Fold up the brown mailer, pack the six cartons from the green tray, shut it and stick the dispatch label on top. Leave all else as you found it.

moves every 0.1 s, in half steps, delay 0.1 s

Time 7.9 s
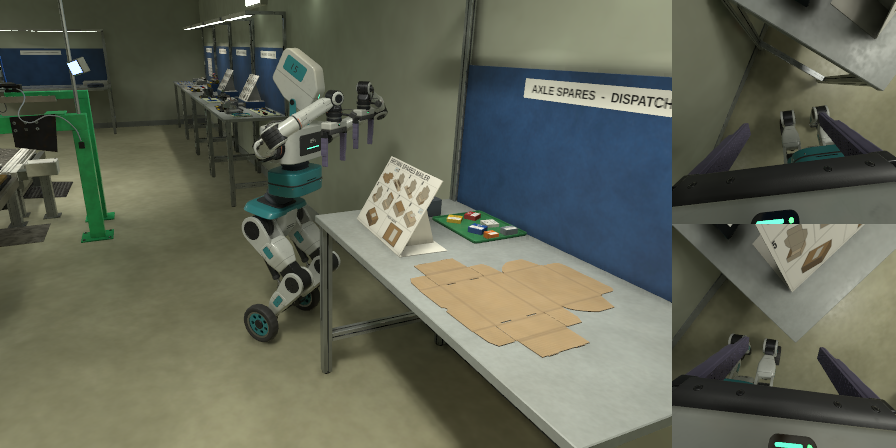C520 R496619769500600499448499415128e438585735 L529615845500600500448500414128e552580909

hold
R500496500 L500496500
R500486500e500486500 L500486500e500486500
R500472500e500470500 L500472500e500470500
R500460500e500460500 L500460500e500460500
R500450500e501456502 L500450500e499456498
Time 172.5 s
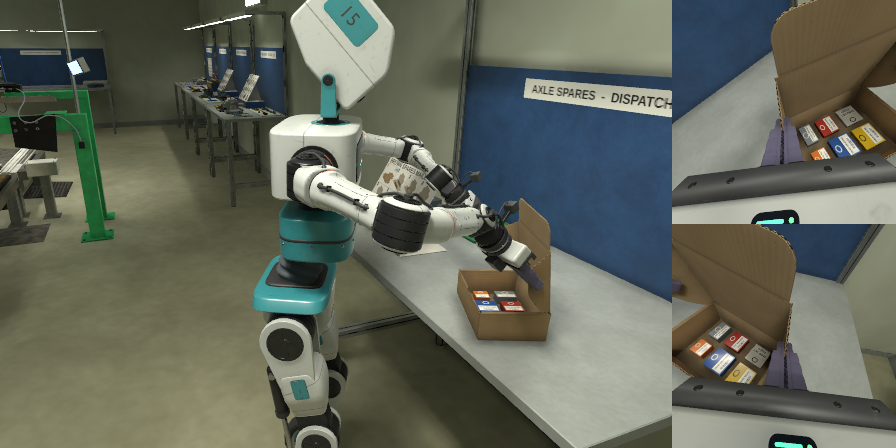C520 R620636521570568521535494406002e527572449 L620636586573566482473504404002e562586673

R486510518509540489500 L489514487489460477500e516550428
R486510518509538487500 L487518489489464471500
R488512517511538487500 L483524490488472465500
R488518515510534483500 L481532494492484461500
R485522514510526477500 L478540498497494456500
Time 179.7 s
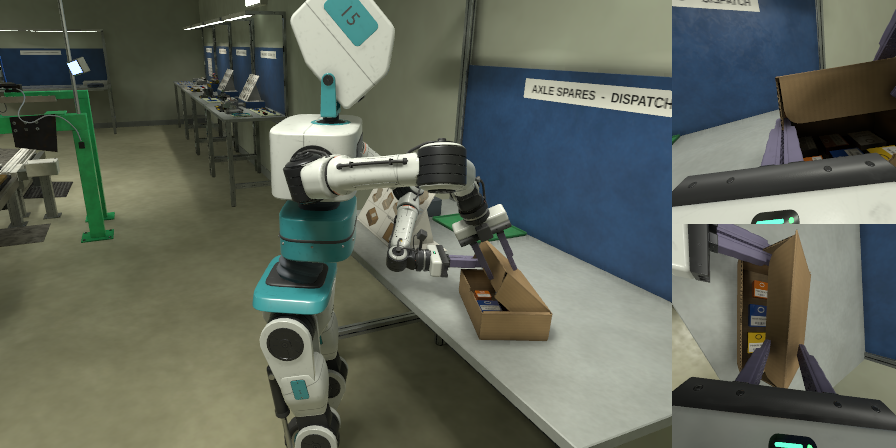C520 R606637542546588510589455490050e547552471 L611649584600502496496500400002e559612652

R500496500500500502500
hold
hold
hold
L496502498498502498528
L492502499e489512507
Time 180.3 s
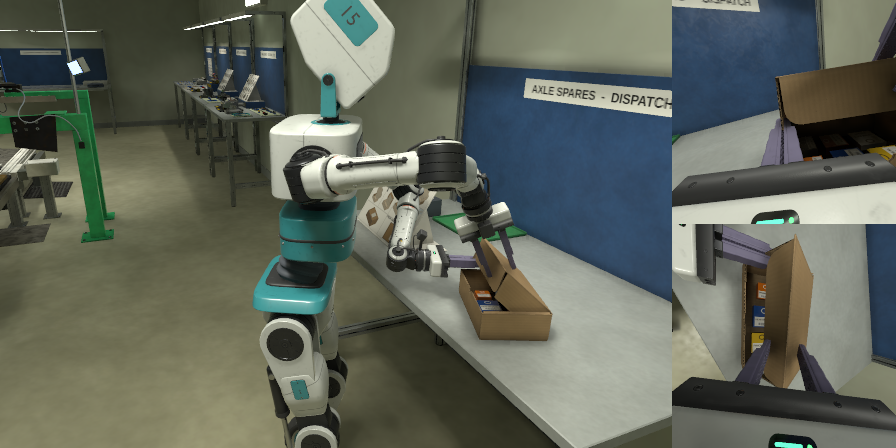C520 R606636543543589511590458490050e547551471 L611650584600502496496500400002e559612651

L486500500e485516512
L478500498e483518514
L458502503e470530517
L440504506e456540521
L434502507e450544522
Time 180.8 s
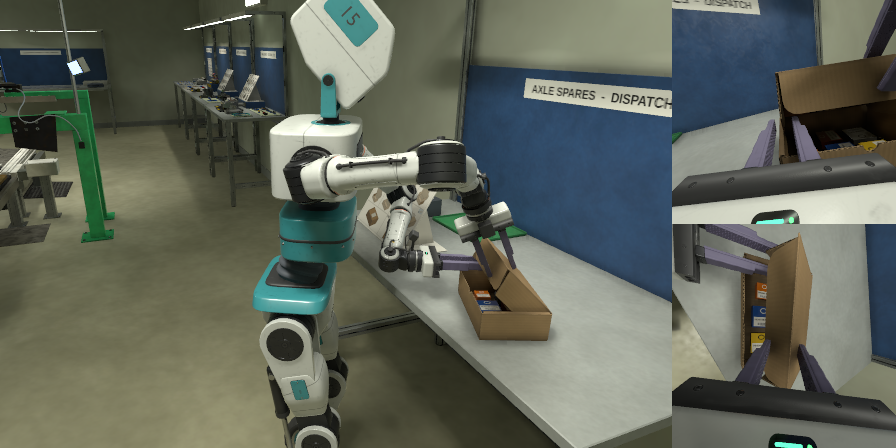C520 R606636543544589511590457490050e547551471 L604650584600502496496499400030e554617654

L441498508e448540524
L465494526e456522537
L491492545500500502500e470498556
L519488562502504520500
R500504500 L540486568502508540500
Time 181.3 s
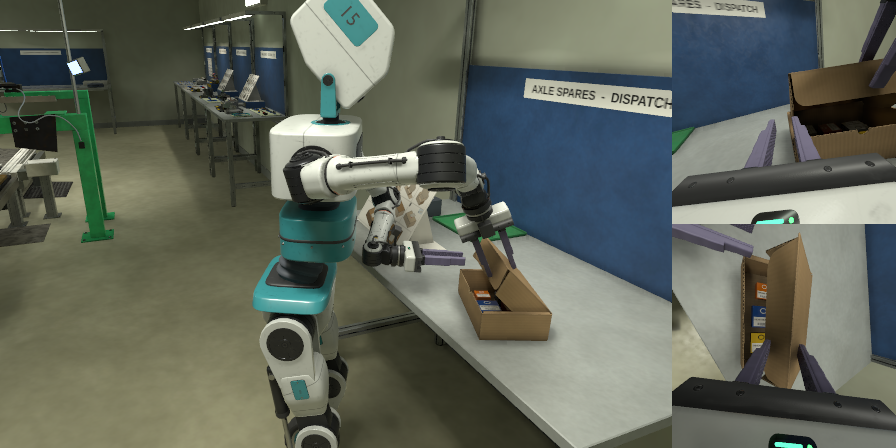C520 R606636543544589511590457490050e547551471 L594649590600503496496499400030e542624663

R494510499500498498497 L553486559504504552500
R486520500499498494509 L557488542504496556500
R480534500501500488500 L558486530504492556500e523446524
R478542500500500484500 L555484524502492556500e517464510
R482546500500502480500 L538480518494496557500e517460510
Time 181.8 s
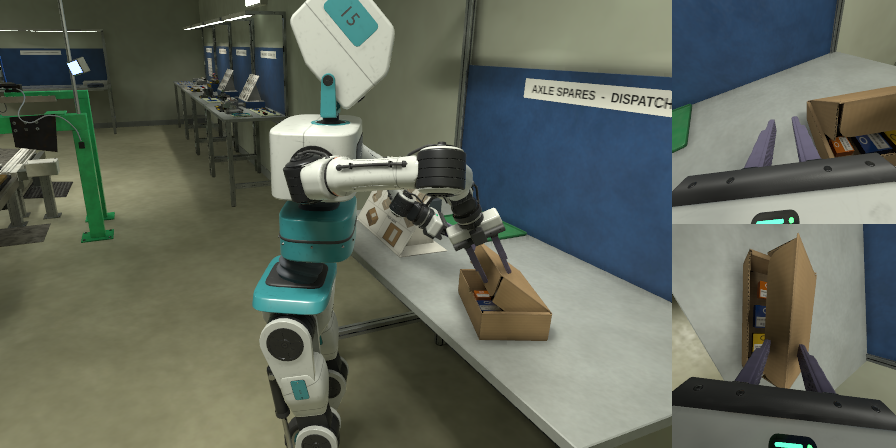C520 R603641543550586511586451491050e546553470 L609644605585552497496500400030e545605682

R486544500500502480514 L519476510484502556500
R492536501501500494500 L504470502478504553500
R496526498501498510486 L496466496475506551500
R500516498499498528500 L494470497478506543500
R500510498500496540500 L493476495483504532500
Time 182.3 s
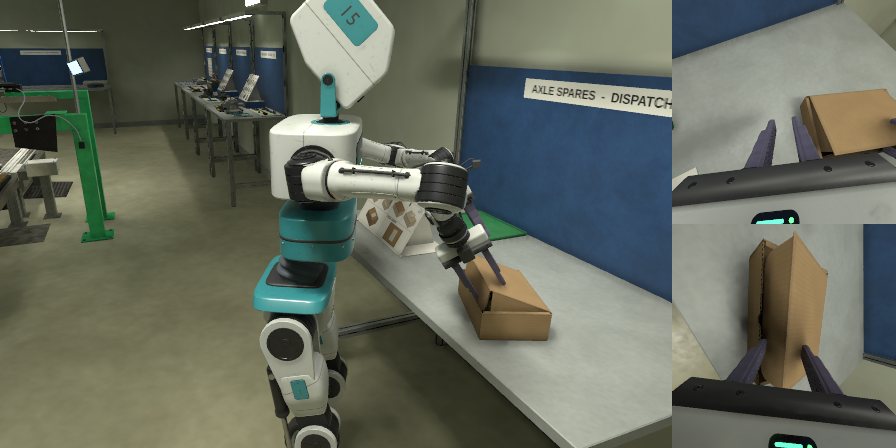C520 R600650543556582511583444491064e548561470 L613637606554583485498484401030e549593686

R500508498501494542500 L496488496492502519500
R496510498501494542500 L498498498
R494516501503494544500
R494522501503494542500
R496524502502496534500e519522530
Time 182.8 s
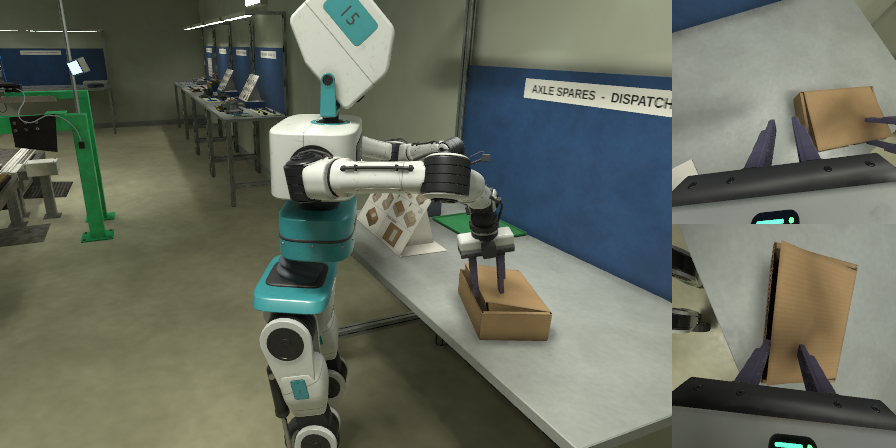C520 R599652542520597513598480496051e550557474 L612633606540589478499476403030e550590686

R498526502501498526500
hold
R500506500500500504500
hold
hold
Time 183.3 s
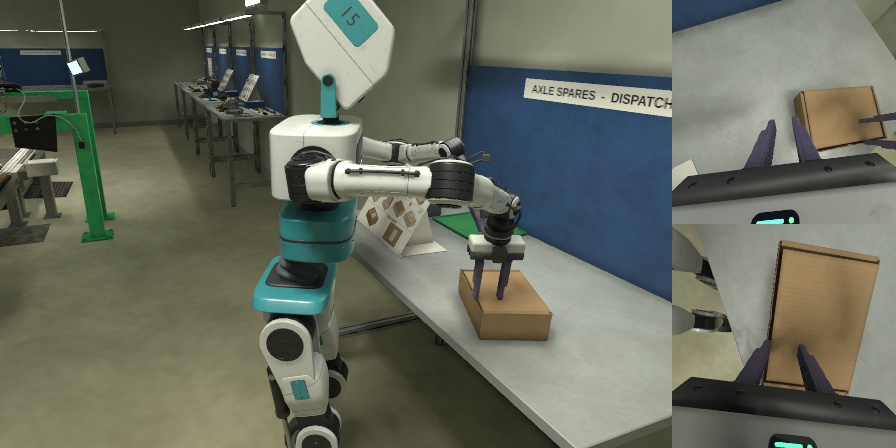C520 R599656542501599514600499498050e553561479 L612633606540589478499476403030e550591686

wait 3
L500502500
hold
L500502500
hold
hold
R500482498 L497494508498496500510
R499460494500502500500 L494488517498494500500
R502452486504510500500 L491482525496490500500
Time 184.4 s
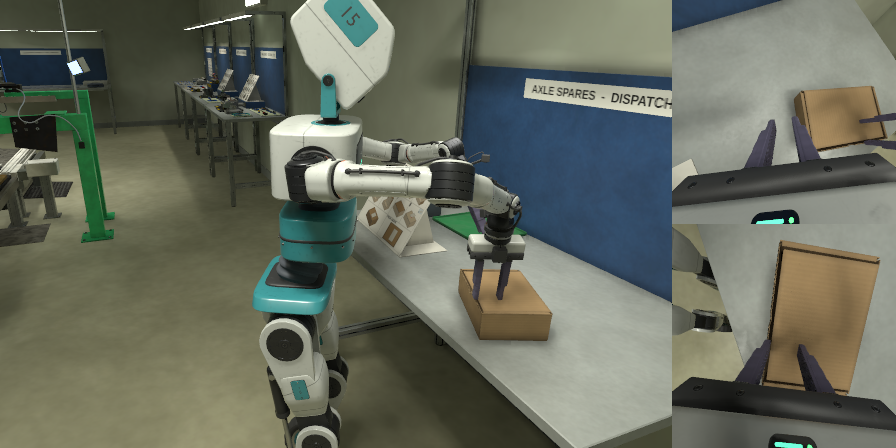C520 R599655542501599514600499498050e553561479 L611633606541589478500476403030e550591686

R506458477508518501500 L489476529496488500500
R507470473512526503500 L487474532496488500500
R509478471514532502500 L488476534496488500500
R507482469514532502500e472492461 L488476534496488500500
R508480467512532503500e472496463 L487474530496486500500
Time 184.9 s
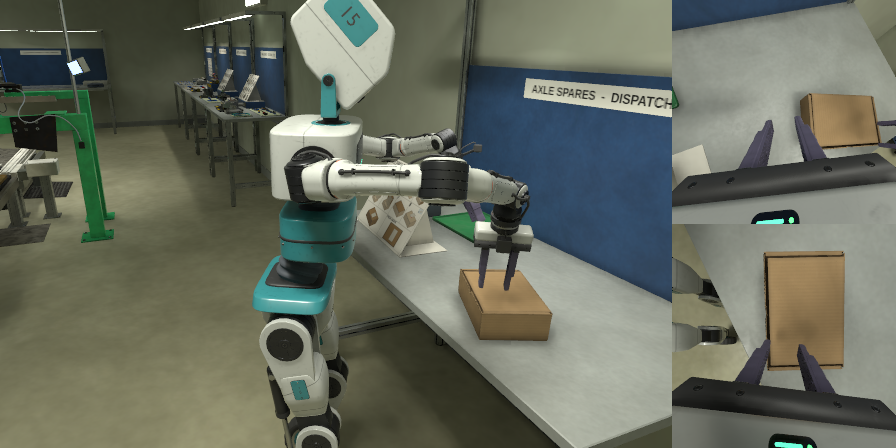C520 R600645536504597522598501479050e547558470 L608627614543588479510472405040e544587693

R510480463512534503500e470498463 L487474530496486500500
R510482463514534502500 L487476530496488502500
R508480463514532502500 L490474533496488502500
R510480465514532502500 L490472535494488501500
R512482462514532502500 L488474534494488501500
